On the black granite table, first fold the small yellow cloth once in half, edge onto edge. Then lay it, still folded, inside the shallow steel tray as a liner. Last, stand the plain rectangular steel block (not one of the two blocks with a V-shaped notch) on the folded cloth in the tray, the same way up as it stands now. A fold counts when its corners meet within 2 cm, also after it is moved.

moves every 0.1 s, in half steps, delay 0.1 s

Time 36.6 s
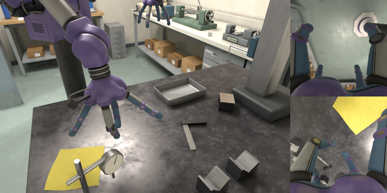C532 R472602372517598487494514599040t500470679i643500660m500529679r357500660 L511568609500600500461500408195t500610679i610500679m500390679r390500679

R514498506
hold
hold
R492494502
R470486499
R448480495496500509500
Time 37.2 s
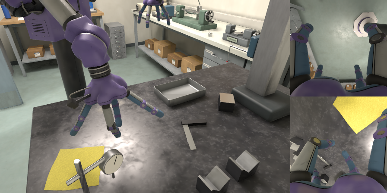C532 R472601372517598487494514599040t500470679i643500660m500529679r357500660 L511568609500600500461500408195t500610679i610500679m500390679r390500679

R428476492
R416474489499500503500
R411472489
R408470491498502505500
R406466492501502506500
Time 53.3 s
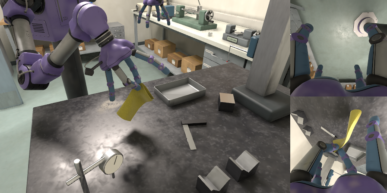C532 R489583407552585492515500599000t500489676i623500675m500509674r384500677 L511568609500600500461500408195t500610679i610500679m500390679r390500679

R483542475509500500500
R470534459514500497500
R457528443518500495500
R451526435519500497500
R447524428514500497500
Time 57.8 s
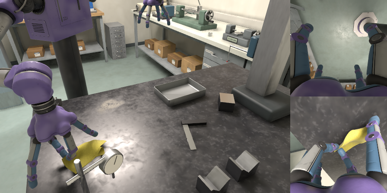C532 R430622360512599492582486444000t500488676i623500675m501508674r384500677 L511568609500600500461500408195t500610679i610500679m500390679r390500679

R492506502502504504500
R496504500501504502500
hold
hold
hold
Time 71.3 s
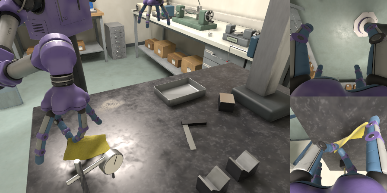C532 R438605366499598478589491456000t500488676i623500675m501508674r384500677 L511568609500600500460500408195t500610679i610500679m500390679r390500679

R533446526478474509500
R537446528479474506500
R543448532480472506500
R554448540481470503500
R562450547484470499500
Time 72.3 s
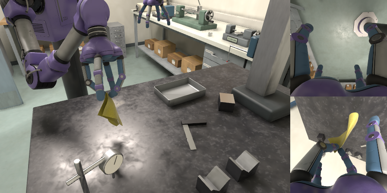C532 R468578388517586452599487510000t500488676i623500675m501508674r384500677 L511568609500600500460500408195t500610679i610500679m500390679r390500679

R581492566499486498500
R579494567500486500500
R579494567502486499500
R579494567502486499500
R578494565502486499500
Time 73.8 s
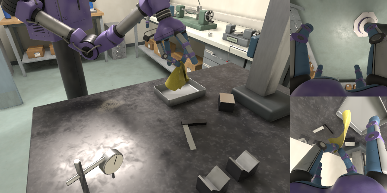C532 R534575443536589471590476538000t500488676i623500675m500508674r384500677 L511568609500600500461500408195t500610679i610500679m500390679r390500679

R579502563512494489500
R579506563511494490500
R580512565512496492500
R578516561512496492500
R569518557510496493500
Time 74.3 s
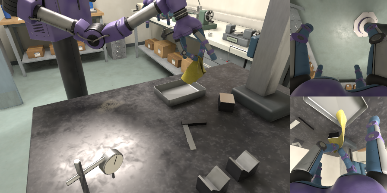C532 R556577461543589482586466538000t500488676i623500675m500508674r384500677 L511568609500600500461500408195t500610679i610500679m500390679r390500679

R560516550507496492500
R550514542507498492500
R541512533506498495500
R532508524
R522506516504500498500
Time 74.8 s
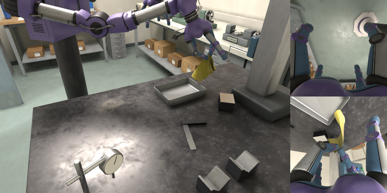C532 R571581473547588488583461539000t500488676i623500675m500508674r384500677 L511568609500600500460500408195t500610679i610500679m500390679r390500679

R510504506504500498500
R503502501
hold
hold
hold
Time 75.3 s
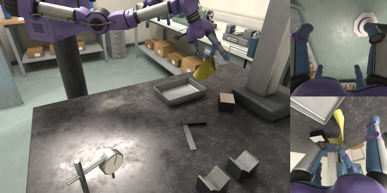C532 R573582475548587490583459538000t500488676i623500675m500508674r384500677 L511568609500600500461500408195t500610679i610500679m500390679r390500679

hold
hold
hold
hold
hold
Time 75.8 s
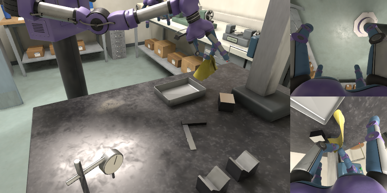C532 R573582475548587490583459538000t500488676i623500675m500508674r384500677 L511568609500600500461500408195t500610679i610500679m500390679r390500679

hold
hold
hold
hold
hold
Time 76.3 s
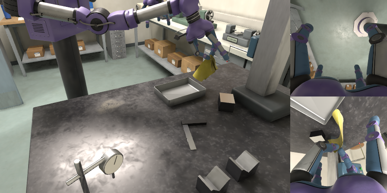C532 R573582475548587490583459538000t500488676i623500675m500508674r384500677 L511568609500600500461500408195t500610679i610500679m500390679r390500679

hold
hold
hold
hold
hold
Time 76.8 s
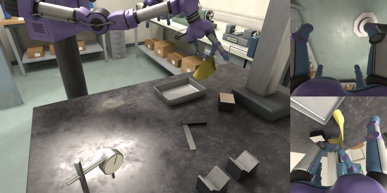C532 R573582475548587490583459538000t500488676i623500675m500508674r384500677 L511568609500600500461500408195t500610679i610500679m500390679r390500679

hold
hold
R501500497504506498500
R501500497507512496500
R501502497509516495500
R501502497510520497500
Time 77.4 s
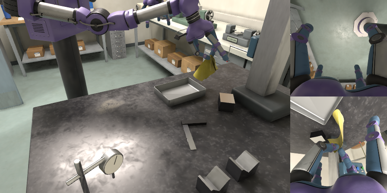C532 R573582475548587490584457533000t500488676i623500675m500508674r384500677 L511568609500600500461500408195t500610679i610500679m500390679r390500679

R500502496512524496500
R499502494513524495500
R497504495513524495500
R500504496513524495500
R501504497513524495500
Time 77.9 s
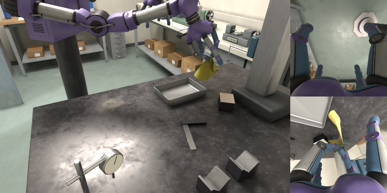C532 R573582473549586489587452510000t500488676i623500675m501508674r384500677 L511568609500600500461500408195t500610679i610500679m500390679r390500679

R500502496513524495500
R500508496513524495500
R500514496512524496500
R500524496510520497500
R500528496510516497500
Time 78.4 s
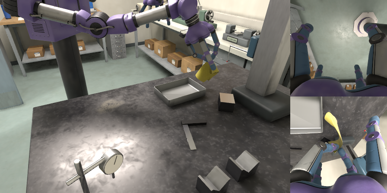C532 R573584472550586489584449484000t500488676i623500675m501508674r384500677 L511568609500600500461500408195t500610679i610500679m500390679r390500679

R499526494508512498500
R500516496504508498500
R501508497502504499500
hold
R500500500
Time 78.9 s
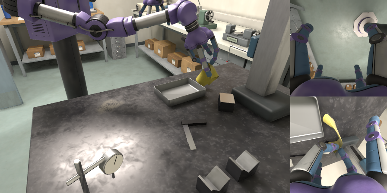C532 R573590471550586488581449472000t500488676i623500675m501508674r384500677 L511568609500600500461500408195t500610679i610500679m500390679r390500679

hold
hold
hold
hold
hold
hold
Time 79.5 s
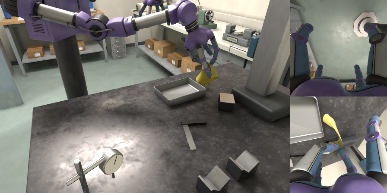C532 R573590471550586489581449472000t500488676i623500675m501508674r384500677 L511568609500600500461500408195t500610679i610500679m500390679r390500679

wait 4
R492510493499502503500
R481518485496502506500
R471524474493502508500
R464524469492502511500
R457522464491504514500
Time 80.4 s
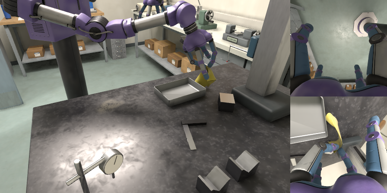C532 R569593468547587486583451473000t500488676i623500675m501508674r384500677 L511568609500600500461500408195t500610679i610500679m500390679r390500679

R451518458491504514500
R449518457489504514500
R448518455489504514500
R451518458488504513500
R454520458490506512500
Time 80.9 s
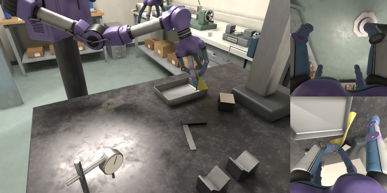C532 R556598457536590477587459474000t500488676i623500675m501508674r384500677 L511568609500600500461500408195t500610679i610500679m500390679r390500679

R460518462492506511500
R467516467493504508500
R476514474494504505500
R482512482496504505500
R490506489
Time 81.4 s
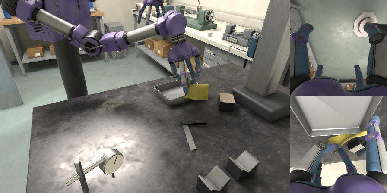C532 R546603447528591469589463473000t500488676i623500675m501508674r384500677 L511568609500600500461500408195t500610679i610500679m500390679r390500679

hold
hold
hold
hold
hold
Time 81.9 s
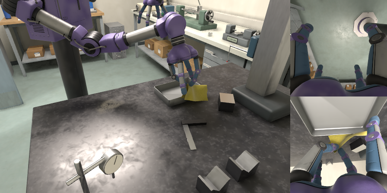C532 R544604445527591468589464473000t500488676i623500675m501508674r384500677 L511568609500600500461500408195t500610679i610500679m500390679r390500679

hold
hold
hold
hold
hold
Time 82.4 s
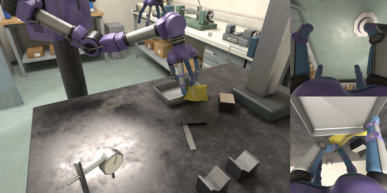C532 R544604445526591468589464473000t500488676i623500675m501508674r384500677 L511568609500600500461500408195t500610679i610500679m500390679r390500679

hold
hold
hold
R505490506502498499500
R513478512504498495500
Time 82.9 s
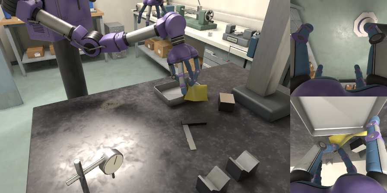C532 R544604445527591468589464473000t500488676i623500675m501508674r384500677 L511568609500600500461500408195t500610679i610500679m500390679r390500679

R520466517506496495500
R524460521508496494500
R530452527511494490500
R535448534512494487500
R542446542513494486500
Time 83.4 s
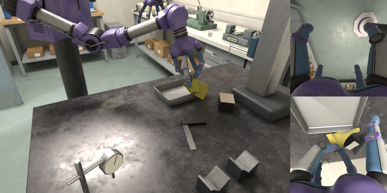C532 R550595451533591475588461474000t500488676i623500675m501508674r384500677 L511568609500600500461500408195t500610679i610500679m500390679r390500679

R545450553514494488500
R548456559514496488500
R549462560514496488500
R548482559512496489500
R546504555509498491500
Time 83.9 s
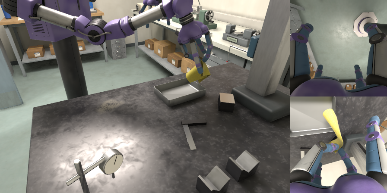C532 R563582465543589487585455472000t500488676i623500675m501508674r384500677 L511568609500600500461500408195t500610679i610500679m500390679r390500679

R536524544506498495500
R524534528505498497500
R512536514
R503534505
R490528498501500502500
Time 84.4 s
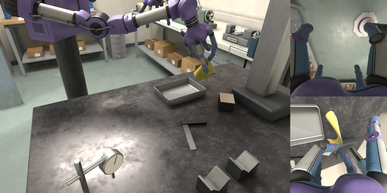C532 R571587475547588493583453471000t500488676i623500675m501508674r384500677 L511568609500600500460500408195t500610679i610500679m500390679r390500679

R480524492503500505500
R469522489502500508500
R459524485501498511500
R450522481503500514500
R445520476502500517500
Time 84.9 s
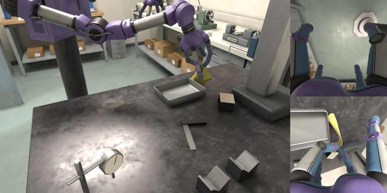C532 R564594474542590495586458471000t500488676i623500675m501508674r384500677 L511568609500600500461500408195t500610679i610500679m500390679r390500679

R444518475502500517500
R443516473501500515500
R444516470497502513500
R449518470497502511500
R459518472495500507500
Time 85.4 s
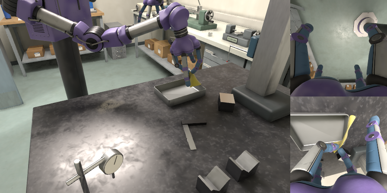C532 R549599467531595495590469470000t500488676i623500675m501508674r384500677 L511568609500600500461500408195t500610679i610500679m500390679r390500679

R468516472494500505500
R475514477495502503500
R482510482495502503500
R491504491
R496502497
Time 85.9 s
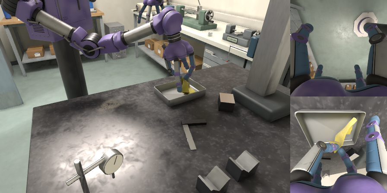C532 R541603460527596490591471470000t500488676i623500675m501508674r384500677 L511568609500600500461500408195t500610679i610500679m500390679r390500679

hold
hold
hold
hold
hold
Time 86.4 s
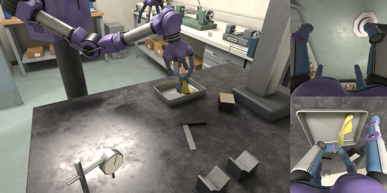C532 R540603459526596490591472470000t500488676i623500675m501508674r384500677 L511568609500600500461500408195t500610679i610500679m500390679r390500679

hold
hold
hold
hold
hold
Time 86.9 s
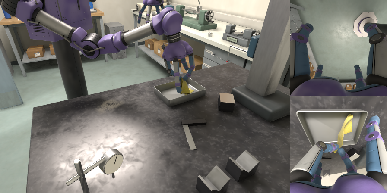C532 R540603459526596490591472470000t500488676i623500675m501508674r384500677 L511568609500600500461500408195t500610679i610500679m500390679r390500679

hold
hold
hold
hold
hold
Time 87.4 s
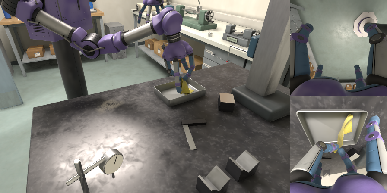C532 R540603459526596490591472470000t500488676i623500675m501508674r384500677 L511568609500600500461500408195t500610679i610500679m500390679r390500679

hold
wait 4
R504496498499502498500
R509492495498506496500
R514488493498508496500
R515486490498510496500
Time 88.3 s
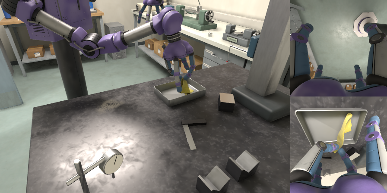C532 R541602459527595488590470469000t500488676i623500675m501508674r384500677 L511568609500600500461500408195t500610679i610500679m500390679r390500679

R519488484497512495500
R520490478495514494500
R519494477494514496500
R518496477494512496500
R515496481494508496500
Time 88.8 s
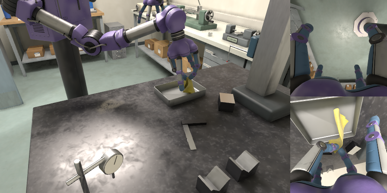C532 R546600454529594482585466460000t500488676i623500675m501508674r384500677 L511568609500600500461500408195t500610679i610500679m500390679r390500679

R511498486496506497500
R505498493
R503500496499502498500
hold
hold
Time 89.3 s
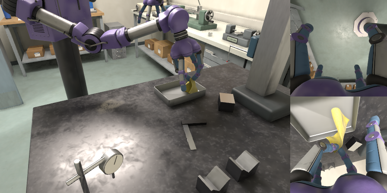C532 R549599451530593478582463457000t500488676i623500675m501508674r384500677 L511568609500600500460500408195t500610679i610500679m500390679r390500679

R498500501
hold
hold
hold
R497504508503500501500
R495510516505500502500
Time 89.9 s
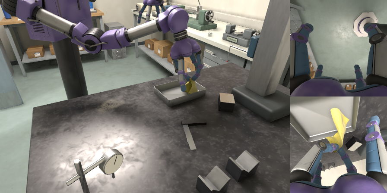C532 R548599451530593478582463457000t500488676i623500675m501508674r384500677 L511568609500600500461500408195t500610679i610500679m500390679r390500679

R489516523505498502500
R487518527508496503500
R485518528511496503500
R485516523511496503500
R486514521509494504500
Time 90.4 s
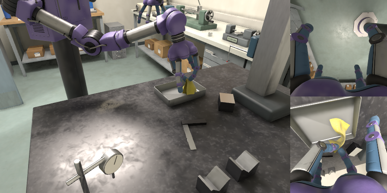C532 R546603457529595485584468456000t500488676i623500675m501508674r384500677 L511568609500600500461500408195t500610679i610500679m500390679r390500679

R489510517506494504500
R493504508504498503500
hold
hold
hold
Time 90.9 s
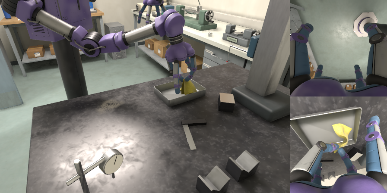C532 R543605461527596490586472457000t500488676i623500675m501508674r384500677 L511568609500600500461500408195t500610679i610500679m500390679r390500679

hold
hold
hold
hold
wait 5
R505488502500498500500
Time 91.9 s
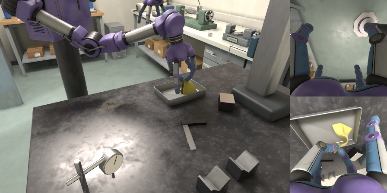C532 R543605461527596490586472457000t500488676i623500675m501508674r384500677 L511568609500600500461500408195t500610679i610500679m500390679r390500679

R508474503499494498500
R513462503498492496500
R515454503498492496500
R523444506497492495500
R530438510496490493500
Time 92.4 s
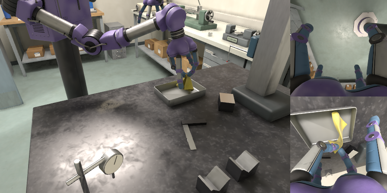C532 R546598461529595490587470462000t500488676i623500675m501508674r384500677 L511568609500600500461500408195t500610679i610500679m500390679r390500679

R544438516496488488500
R557446523494488485500
R565456525494488483500
R570466527495490482500
R570486527495494482500
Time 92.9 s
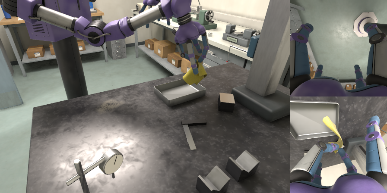C532 R561582467541591490587458473000t500488676i623500675m501508674r384500677 L511568609500600500461500408195t500610679i610500679m500390679r390500679

R563508526496498484500
R544530520496500488500
R526540511498500492500
R512542505
R505534502
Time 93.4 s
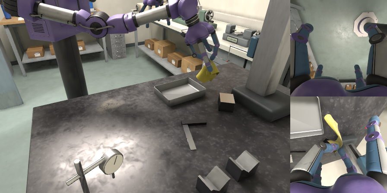C532 R573585472550586488583449476000t500488676i623500675m501508674r384500677 L511568609500600500461500408195t500610679i610500679m500390679r390500679

R500522500
hold
hold
hold
hold
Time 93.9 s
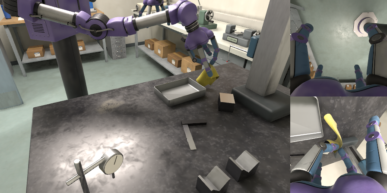C532 R573590472550586488582448476000t500488676i623500675m501508674r384500677 L511568609500600500461500408195t500610679i610500679m500390679r390500679

hold
hold
hold
hold
R495504496496496502500
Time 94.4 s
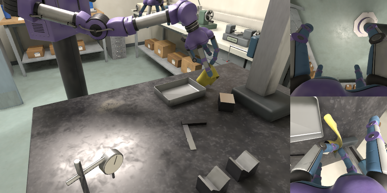C532 R573590472550586489582448476000t500488676i623500675m501508674r384500677 L511568609500600500461500408195t500610679i610500679m500390679r390500679

R489510492493492504500
R486516489489490505500
R483518489488488506500
R479516486487486509500
R474514484488484511500
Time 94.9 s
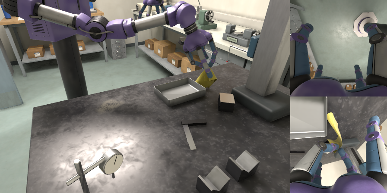C532 R570593470548587486586450488000t500488676i623500675m501508674r384500677 L511568609500600500461500408195t500610679i610500679m500390679r390500679

R473512482488482511500
R473510482488482513500
R470512481487484514500
R469510480487484514500
R464512478489484514500
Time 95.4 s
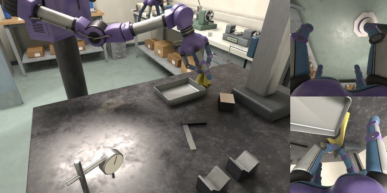C532 R563596465542589483591459506000t500488676i623500675m501508674r384500677 L511568609500600500461500408195t500610679i610500679m500390679r390500679

R457514473489484514500
R452518468489488514500
R451520469489494514500
R456518471492502511500
R462516474496506506500
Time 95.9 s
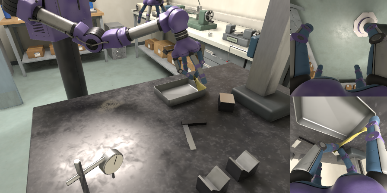C532 R551600457533592478594472521000t500488676i623500675m500508674r384500677 L511568609500600500461500408195t500610679i610500679m500390679r390500679

R469514480497508504500
R477512482497508504500
R489506492
R496502497
hold
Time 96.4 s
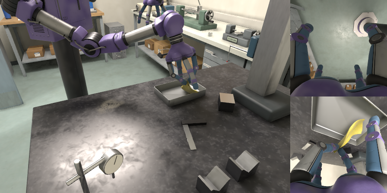C532 R544604452528592474596475516000t500488676i623500675m500508674r384500677 L511568609500600500461500408195t500610679i610500679m500390679r390500679

hold
hold
R496500500502502499500
R494502501504506498500
R489506501504510498500
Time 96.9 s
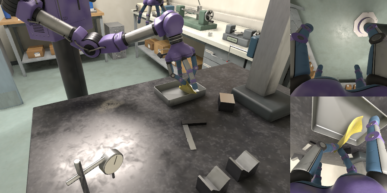C532 R543604452528593474596475515000t500488676i623500675m501508674r384500677 L511568609500600500461500408195t500610679i610500679m500390679r390500679

R487508500506514499500
R485508501508516498500
R482508500508518498500
R481510503508520498500
R481510503508520498500
